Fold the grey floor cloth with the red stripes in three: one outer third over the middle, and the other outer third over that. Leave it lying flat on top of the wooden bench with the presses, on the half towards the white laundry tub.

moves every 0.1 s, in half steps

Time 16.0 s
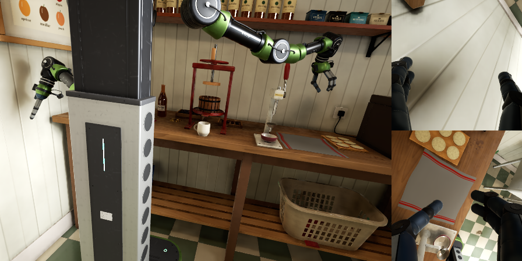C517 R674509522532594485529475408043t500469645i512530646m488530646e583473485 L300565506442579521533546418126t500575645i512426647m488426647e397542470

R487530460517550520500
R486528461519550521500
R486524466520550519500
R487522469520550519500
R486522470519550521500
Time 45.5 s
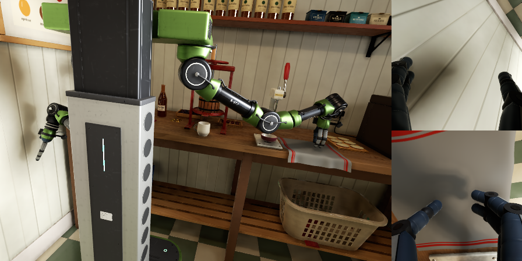C517 R669579501501600503474503404045t500468645i512530647m488530647e581546467 L299621506442579521533546418126t500575645i512426647m488426647e397598470

R495532522
R497530501
R497528497
R499518497
R498510499
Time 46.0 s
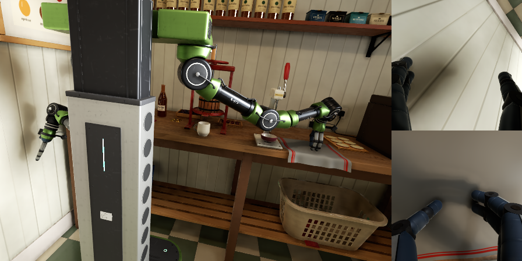C517 R668584504500600499476499403045t500469645i512530647m488530646e581545470 L299621505442579521533546418126t500575645i512426647m488426647e397598470

hold
Ri500499500
hold
R500510500m500499500
R503510512
R509510525500498500500
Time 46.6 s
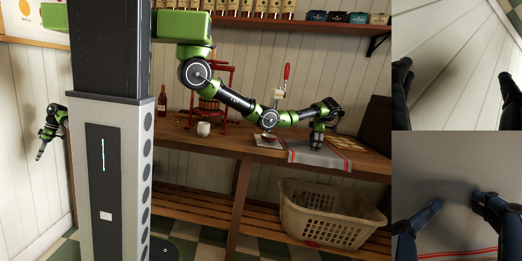C517 R669584504500600498476499403044t500470645i512531646m488531646e581544470 L299622505442579521533546418126t500575645i512426647m488426647e397598470

R511510535t500499501
R512510538502496501500m500498501
R506510527i500498500
R503510514t500496501
hold
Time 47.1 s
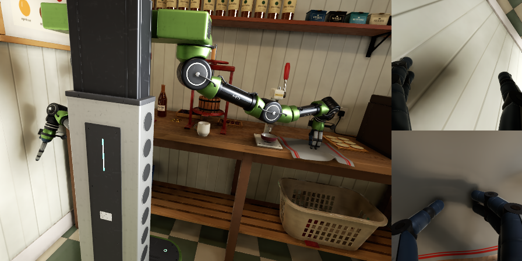C517 R671584510500600498478498403042t500471645i512530646m488532647e584537474 L299622505442579521533546418126t500575645i512426647m488426647e397598470

Rt500495501m500496500
Ri500501500
Rt500495501
Rm500496500
R498510504500500500500t500495501
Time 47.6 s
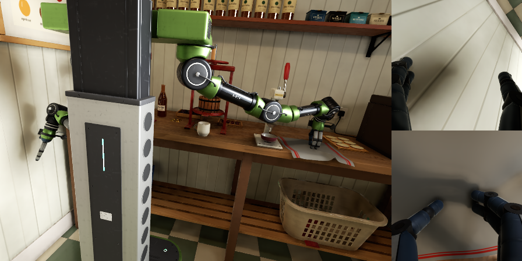C517 R671584511500600499478499403043t500470646i512530646m488530647e584537474 L299622505442579521533546418126t500575645i512426647m488426647e397598470

R501510513499496497500
R504510528497494492500t500494500
R504510536496490490500
R503510538496490490500
R502510525t500496501
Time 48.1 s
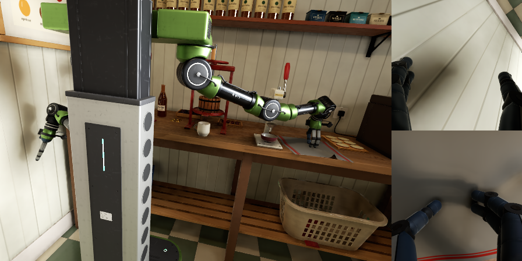C517 R672584517506600496483497401045t500468645i512530646m488529646e583535477 L299622505442579521533546418126t500575645i512426647m488426647e397598470

hold
R498510504t500497501
hold
Rm500499500
R498510499t500497501
R495510487501502503500
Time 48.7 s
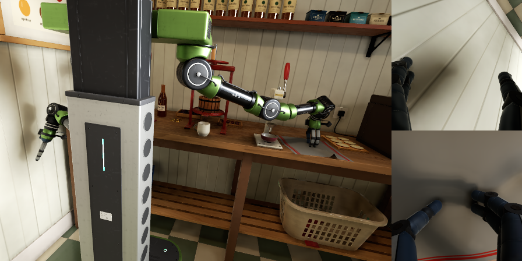C517 R672584517507600496484498401044t500468645i512530646m488529646e583535478 L299622505442579521533546418126t500575645i512426647m488426647e397598470

R493510475500506504500
R491510466502508505500t500498501m500500501
R490512463500508504500m500499500
R492512468t500509498i500496499m500497499 L499500497
R493512480498502504500t500516496i500491498m500493498
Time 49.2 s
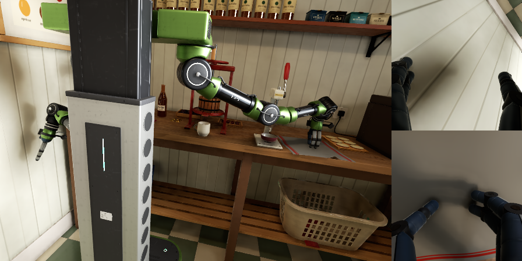C517 R671584512504600498479499402045t500465645i512528646m488524645e582540475 L299622505442579521533546418126t500575645i512426647m488426647e397598470

R496510490t500522494i500486497m500489497
Rt500501501i500503501m500507502
Ri500508502m500512503 L498500499
R498504499t500489504i500511503m500516504
Rt500490503i500509502m500514503
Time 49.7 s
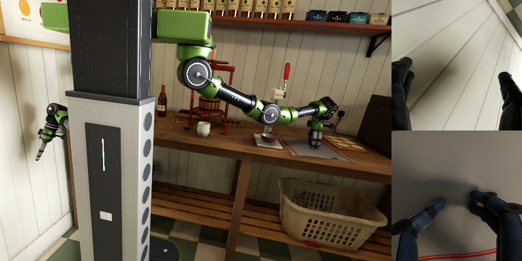C517 R671584511503600498479498402039t500472645i512530647m488527646e583539474 L299622505442579521533546418126t500575645i512426647m488426647e397598470

R497508497499502502500t500489502i500508501m500514502
R497508497500506504500t500489501i500506500m500512501
R497508497504510506500i500502500
R496508498502510505500t500492500i500498499
R496508498t500499500i500499499m500503500
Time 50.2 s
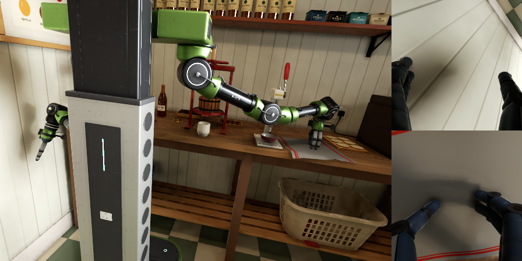C517 R671584511501600499474499403052t500466646i512534647m488535647e583539474 L299622505442579521533546418126t500575645i512426647m488426647e397598470

R494508498501504503500t500506499i500496499m500497500
R495508496502504501500t500511498i500493499m500492499
Rt500515496i500490498m500489498
R494506498t500511498i500492499
Rt500492502i500503501m500502501
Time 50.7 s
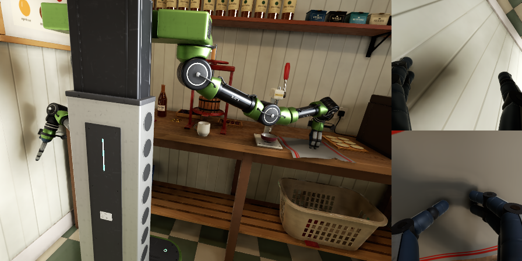C517 R670585510500600499472499404030t500480643i512526645m488527645e583540473 L299621505442579521533546418126t500575645i512426647m488426647e397598470

Ri500506502
Rt500486502i500508502m500507502
Rt500489502i500506502m500506502
Rt500493501i500506502
Rt500499500
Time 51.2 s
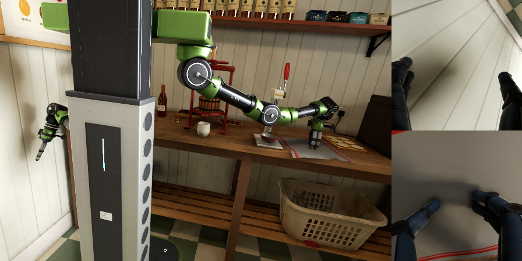C517 R670584511500600499472499404049t500465646i512532647m488532647e582540474 L299622505442579521533546418126t500575645i512426647m488426647e397598470

Ri500505501m500504501
Rt500501500m500504501
R499508493500506500500t500501500
R499508491500512500500
R498508488502516501500t500501500
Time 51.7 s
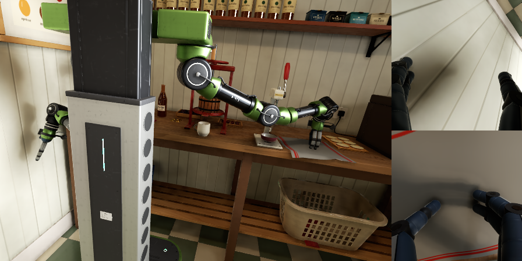C517 R671584510500600498468498405049t500466645i512533647m488532647e582541474 L299622505442579521533546418126t500575645i512426647m488426647e397598470

R498508488502516501500m500504501
Rt500501500
Ri500503500
hold
hold
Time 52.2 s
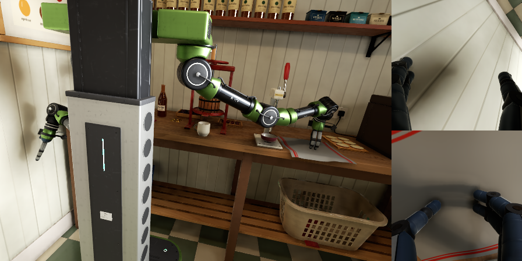C517 R671584509500600499463499407049t500467645i512534647m488532647e582542473 L299622505442579521533546418126t500575645i512426647m488426647e397598470

hold
hold
R496488494510500498500i500501500m500501500
R494470489519498495500t500507499i500495499m500495499
R485462470530498491500t500514497i500489498m500489498
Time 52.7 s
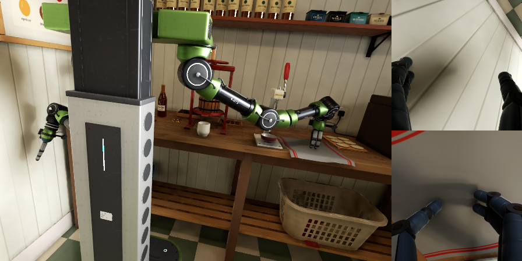C517 R670582509502600506464506407044t500470645i512532646m488530646e581545472 L299621505442579521533546418126t500575645i512426647m488426647e397598470

R473466445537496490500t500519494i500484496m500484496
R456476418540494489500t500496501i500500501m500502501
R446482401542494487500
R444488402537494490500m500509502
R463494434525496493500
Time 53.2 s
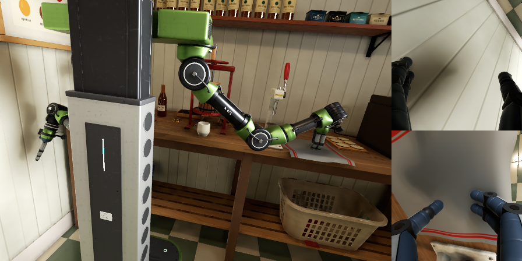C517 R661577491510593534469536412042t500470645i512529647m488529647e571563456 L299621505442579521533546418126t500575645i512426647m488426647e397598470

R482496471i500501500
hold
hold
R475498476512498497500
R453498452527496492500
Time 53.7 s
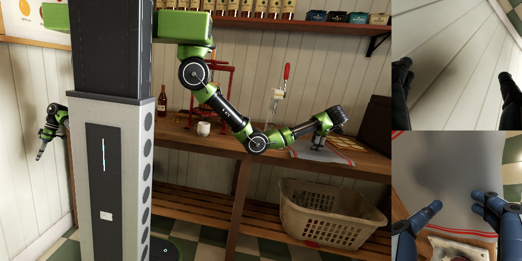C517 R659577489511592538470540413044t500469645i512530647m488530647e568567452 L299621505442579521533546418126t500575645i512426647m488426647e397598470

R440500437537496490500
R441500438537494490500
R450502444537494490500
R458504450539494490500
R468508454539494490500
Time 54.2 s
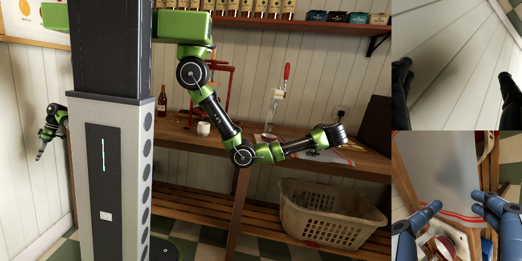C517 R647577475517574566479568429044t500469645i512530647m488530647e555578442 L299621505442579521533546418126t500575645i512426647m488426647e397598470

R473514456539494490500
R477522462537494490500
R483528469537494490500
R488532477537494490500
R494534484539494490500
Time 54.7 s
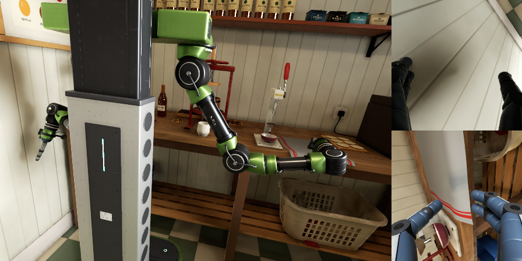C517 R643583468518550585488587452044t500469645i512530647m488530647e549582437 L299621505442579521533546418126t500575645i512426647m488426647e397598470

R495540491539494490500
R498540495535494489500
R497528497525498493500
R499512497
R498500499503500499500
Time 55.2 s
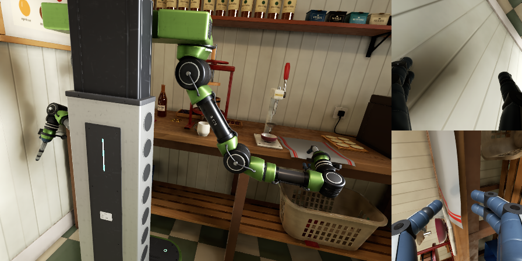C517 R643589468518530593494595470044t500469645i512530647m488530647e549582436 L299621505442579521533546418126t500575645i512426647m488426647e397598470

hold
hold
R500500511
R502500520
R504500528
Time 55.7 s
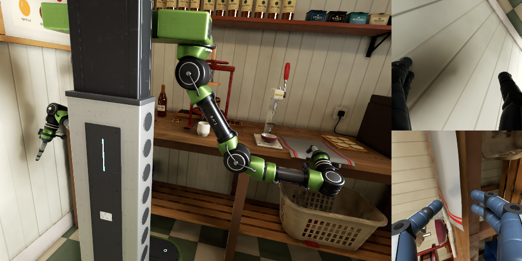C517 R643589470518531593494595470044t500469645i512530647m488530647e550582437 L299621505442579521533546418126t500575645i512426647m488426647e397598470

R503498529
R503498529
R504498528
R501498518
R500498511
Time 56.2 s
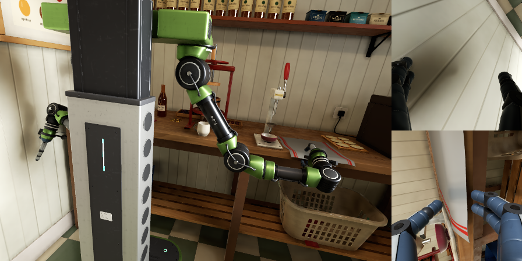C517 R644589476518531593494595470044t500469645i512530647m488530647e550582439 L299621505442579521533546418126t500575645i512426647m488426647e397598470

hold
R498498499
hold
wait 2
Rt500512501i500491501m500491501
Ri500490501m500490501
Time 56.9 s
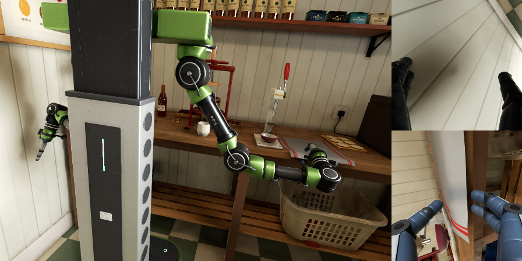C517 R644589476518531593494595470043t500469646i512530647m488530647e550582439 L299621505442579521533546418126t500575645i512426647m488426647e397598470

Rt500513500i500489500m500490500
Rt500515498i500488498m500488498
Rt500514498i500487498m500488498
Ri500488497m500488498
Ri500490498m500489498
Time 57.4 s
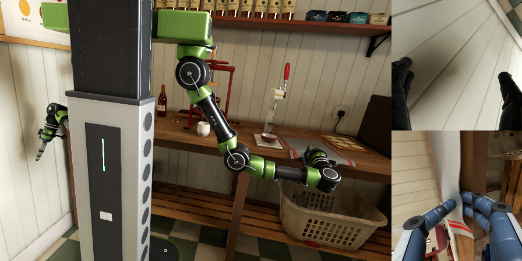C517 R644589476518531593494595470002t500492645i512510646m488511646e550582439 L299621505442579521533546418126t500575645i512426647m488426647e397598470

hold
hold
Rm500497499
hold
hold
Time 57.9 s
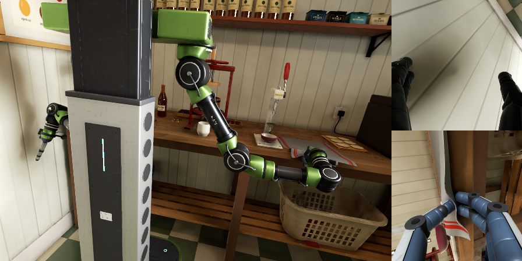C517 R644589476518531593494595470000t500492645i512507645m488507645e550582439 L299621505442579521533546418126t500575645i512426647m488426647e397598470

R497496501497500501500
R499488502486500503500
R500476504470500505500
R501468507460500507500
R502466510457500508500
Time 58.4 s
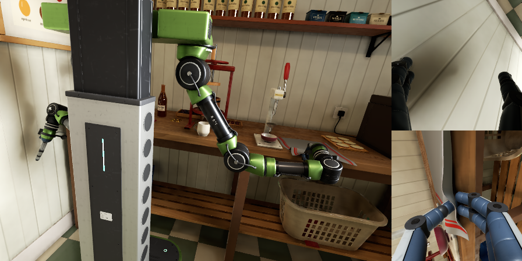C517 R645586476517545588492589456000t500492645i512506645m488507645e550582440 L299621505442579521533546418126t500575645i512426647m488426647e397598470

R504470510457500508500
R503474512457500508500
R505478515457500508500
R506482518457500508500
R505484524457500508500
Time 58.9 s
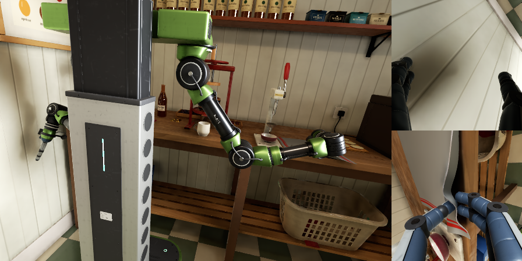C517 R646582479513570570487571431000t500492645i512506645m488507645e555579443 L299621505442579521533546418126t500575645i512426647m488426647e397598470

R506486527456500507500
R508486532456500507500
R508486532456500507500
R508486532457500508500
R508488532457500508500
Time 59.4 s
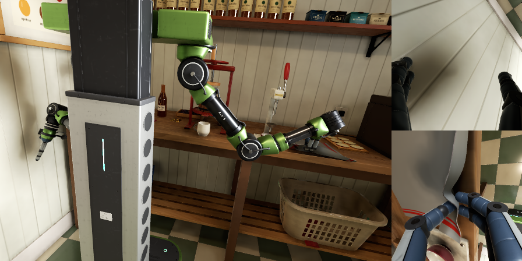C517 R648580485507592539483540410000t500492645i512506645m488507645e563572450 L299621505442579521533546418126t500575645i512426647m488426647e397598470

R506488531457500508500
R506488531457500508500
R507488529458500506500
R507488529456500507500
R508486532456500507500
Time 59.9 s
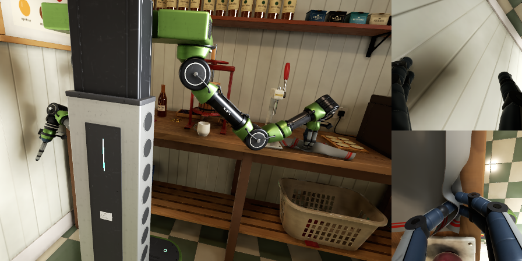C517 R650578492501600507481507402000t500492645i512506645m488507645e571564461 L299621505442579521533546418126t500575645i512426647m488426647e397598470

R509484536459500509500
R513476540470500514500
R515468546481498520500
R521456552489498526500
R520452554493498527500
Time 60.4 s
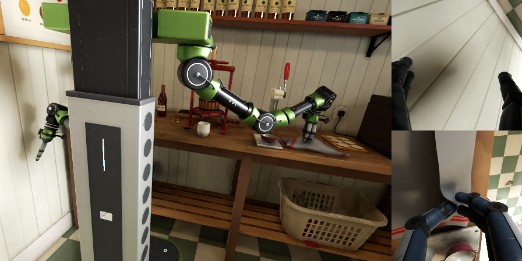C517 R654573501487598484483482403000t500492645i512506645m488507645e580546473 L299621505442579521533546418126t500575645i512426647m488426647e397598470

R514462539497500518500
hold
hold
R496496498
hold
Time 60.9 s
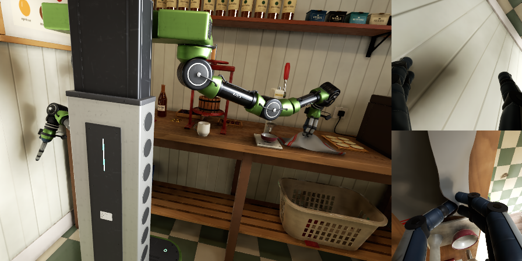C517 R655568506479596483485479403000t500492645i512506645m488507645e584534476 L299621505442579521533546418126t500575645i512426647m488426647e397598470

hold
hold
hold
hold
R497496497
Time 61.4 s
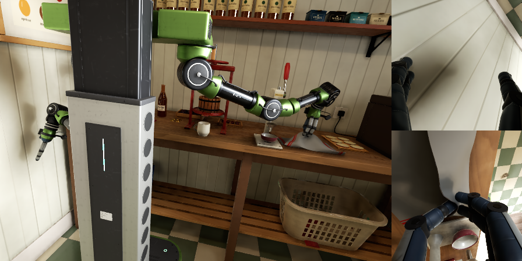C517 R655568506479596483485480403000t500492645i512506645m488507645e584534476 L299621505442579521533546418126t500575645i512426647m488426647e397598470

hold
hold
hold
R488512512506500492500
R479526528510502487500
R471538533512502488500
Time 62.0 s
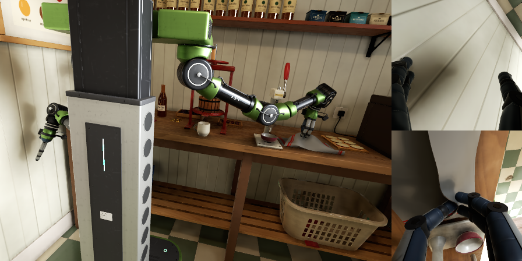C517 R654571508483598486484483403000t500492645i512506645m488507645e582540476 L299621505442579521533546418126t500575645i512426647m488426647e397598470

R470538529509502495500
R472540521505500504500
R475540513500500511500
R480538507495498511500
R485534500491498507500
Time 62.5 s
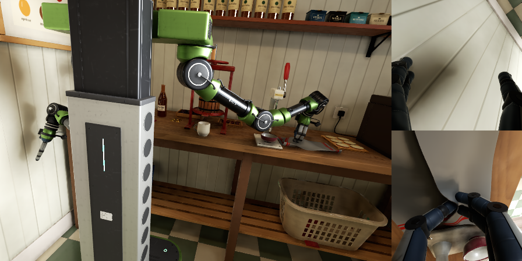C517 R648580513481597488484485403000t500492645i512506645m488507645e577548478 L299621505442579521533546418126t500575645i512426647m488426647e397598470

R490520498492498503500
R494508498
hold
hold
hold
R499500493496500500500
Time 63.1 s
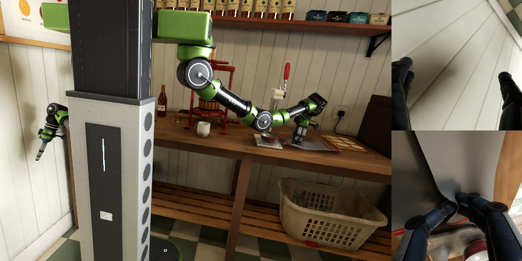C517 R648583513479597484485481403000t500492645i512506645m488507645e577548478 L299621505442579521533546418126t500575645i512426647m488426647e397598470

R499502487490498502500
R498502488490498502500
hold
hold
hold
R497498497503500499500t500488501i500512502m500512502
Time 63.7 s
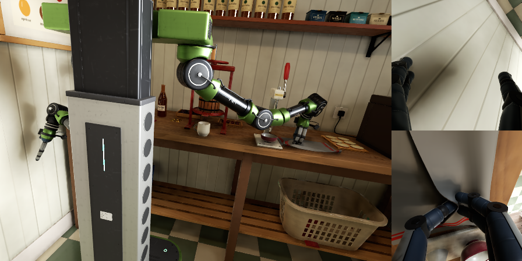C517 R648584511478595480486476404000t500492645i512506645m488507645e578547479 L299621505442579521533546418126t500575645i512426647m488426647e397598470

R497498497504500500500t500479500i500521501m500521501
R497498497507502499500i500519501m500519501
R498500499507502499500t500486500i500509500m500509500
R498500499507502499500t500491500m500501500
R499500502506500501500t500496501m500499500
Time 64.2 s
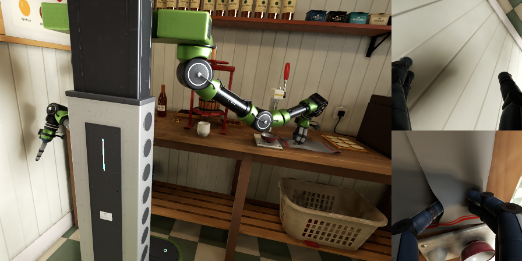C517 R648583511479596484485481403033t500475644i512524646m488525646e577549478 L299622505442579521533546418126t500575645i512426647m488426647e397598470

R501492507506500501500t500506499i500495499m500495499
R505482513506502501500t500515496i500490497m500490497
R511458509509502499500t500521493i500485495m500485495
R515440500510500498500t500496502i500503501m500503501
R519448491510490491500
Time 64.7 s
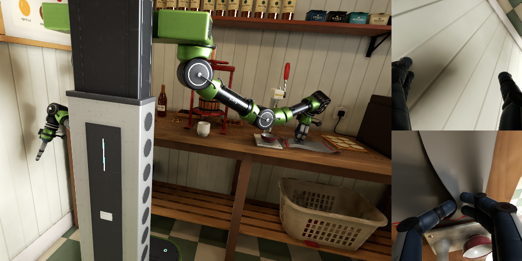C517 R650578513479597490484486402007t500489641i512513643m488514643e579545477 L299621505442579521533546418126t500575645i512426647m488426647e397598470

R521470485513480484500
R527488483516474478500
R531494483516472477500
R536494481516470477500
R539494480516470477500
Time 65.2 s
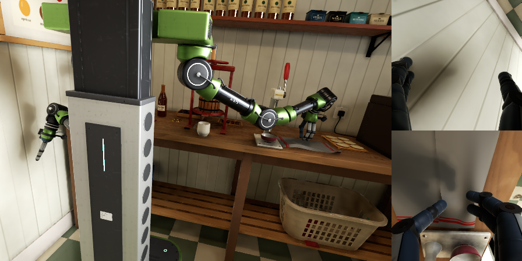C517 R657574510495600498502499400030t500476645i512522646m488523646e580545473 L299621505442579521533546418126t500575645i512426647m488426647e397598470

R544494478517470475500
R546496478516472477500
R533498484511482483500
hold
hold
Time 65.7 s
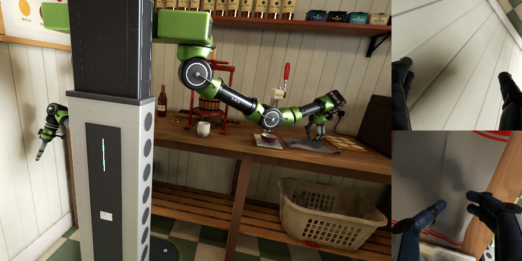C517 R666574506509599509520507402030t500476645i512523646m488523646e582543469 L299621505442579521533546418126t500575645i512426647m488426647e397598470

hold
R500498500498484495500t500495500i500505500m500505500
R504498500498470490500t500487500i500513500m500513500
R506496501497460488500t500480500i500521500m500521500
R509498499497458488500t500478500i500523500m500523500
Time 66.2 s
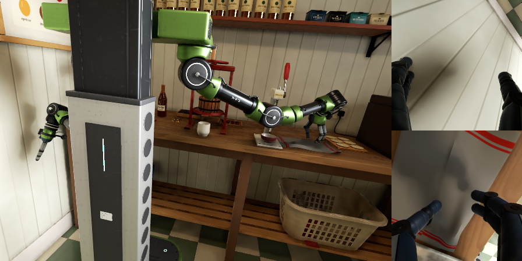C517 R667574507513599509534504406052t500465646i512533647m488534647e584540469 L299621505442579521533546418126t500575645i512426647m488426647e397598470

R508504501497458488500
R506510501497458488500
R506514501497458486500
R507514499498460488500m500501500
R504508500499472491500
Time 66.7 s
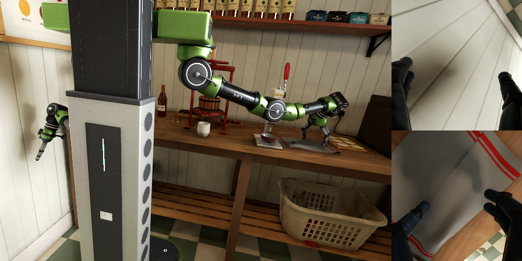C517 R670576507519597513563497423083t500449645i512550646m488550647e586533470 L299621505442579521533546418126t500575645i512426647m488426647e397598470

hold
hold
R497500497
R497520497
R499540497
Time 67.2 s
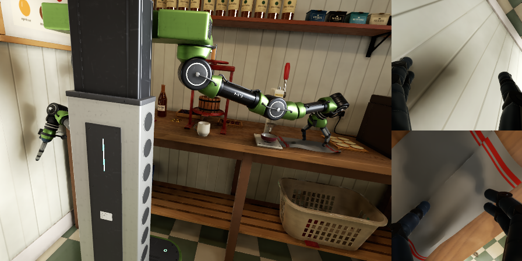C517 R670577507520597514568496427083t500449645i512550646m488550647e586532470 L299621505442579521533546418126t500575645i512426647m488426647e397598470

R498544499
R498532499
R496516498
R496506494
R493506480496504505500
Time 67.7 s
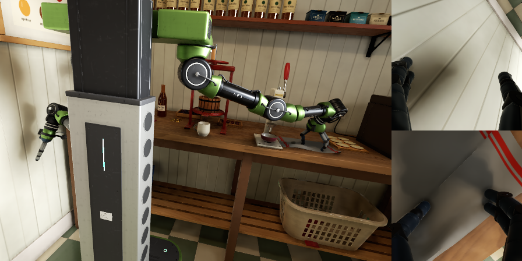C517 R670584507520597514568496427083t500449645i512550646m488550647e586533470 L299622505442579521533546418126t500575645i512426647m488426647e397598470

R490506463492508509500
R487506449489514515500
R485506444489520517500
R486506442488528519500
R485506444489534521500
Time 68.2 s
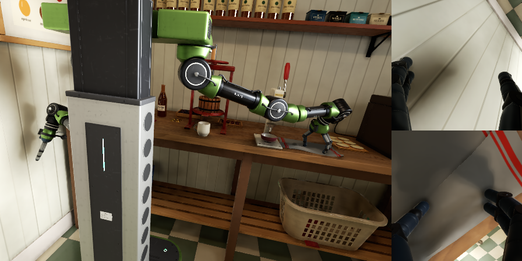C517 R668584497511599506559498419085t500448645i512550646m488550646e587533467 L299622505442579521533546418126t500575645i512426647m488426647e397598470

R489506454491542522500
R493506466492544518500t500502501
R495506481495532511500
Rt500503501m500501500
hold
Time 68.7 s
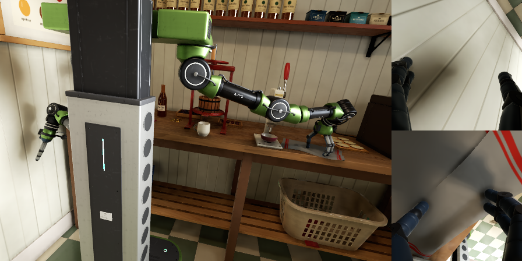C517 R666584491500600499537499407085t500447646i512550646m488549646e587532464 L299622505442579521533546418126t500575645i512426647m488426647e397598470

Rt500504500m500502500
hold
R499506497500504500500t500504500
R507506503500518500500
R517506511500534500500
R515506526500546500500
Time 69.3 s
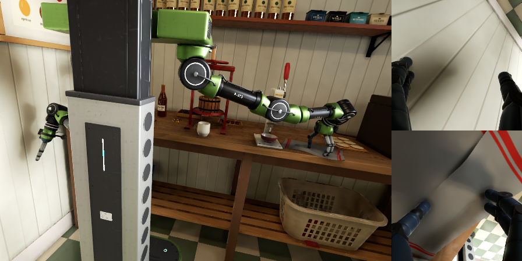C517 R668584492500600500528500404083t500450645i512550646m488551646e587533464 L299622505442579521533546418126t500575645i512426647m488426647e397598470

R509506536500550500500
R497506542500550500500i500500501m500500501
R491506542500550500500t500499501i500499501m500499501
R487506540500550500500t500498501
R485506535500550500500t500497500i500497500m500497500
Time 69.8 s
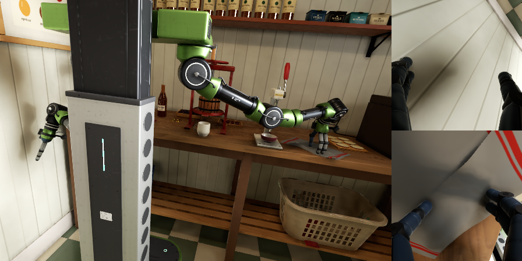C517 R668584500500600500490500401083t500452646i512552647m488552647e583543468 L299622505442579521533546418126t500575645i512426647m488426647e397598470

R483506530500550500500t500496500i500497500m500497500
R483506525499550502500i500497500m500497500
R485506520499550502500t500496500
R487506516500550500500m500498500
R488506512500550500500
